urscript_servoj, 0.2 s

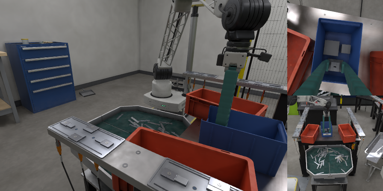R joints -45 36 81 0 64 -50, 722 640 155, 0 1 -100, 100 8 0, 56. Torso joints 180. Camera 1304 721 510, -75 -56 -36, -61 80 1
servoj([-0.7779, 0.6200, 1.4138, -0.0057, 1.1123, -0.8715])
rq_move(180)
set_torso([0.180])

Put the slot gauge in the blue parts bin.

servoj([-0.7776, 0.6180, 1.4117, -0.0054, 1.1164, -0.8720])
